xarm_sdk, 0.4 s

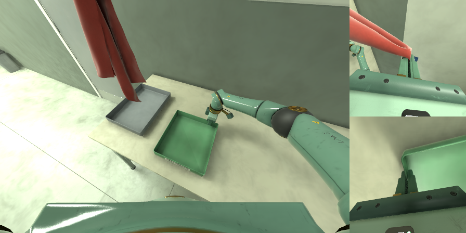R 552 -224 833, 0 0 -100, -91 42 0, 3. L 494 178 1519, 70 -68 -21, 15 -14 98, 3. Base. Head 0 51. Camera 120 0 1440, 62 0 -78, 0 -100 0
right.set_servo_cartesian([551.6, -224.3, 832.9, -180.0, 0.0, -114.7])
right.set_gripper_position(22)
left.set_servo_cartesian([493.9, 178.3, 1518.9, 101.8, 0.0, 45.7])
left.set_gripper_position(21)
base.move(0.0, 0.0, 0.0)
head.move(-0.1, 51.5)

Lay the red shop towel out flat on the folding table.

right.set_servo_cartesian([551.1, -224.7, 833.7, -180.1, 0.0, -114.8])
right.set_gripper_position(0)
left.set_servo_cartesian([493.3, 178.0, 1519.1, 101.9, 0.0, 45.7])
left.set_gripper_position(0)
base.move(5.5, 7.4, 5.4)
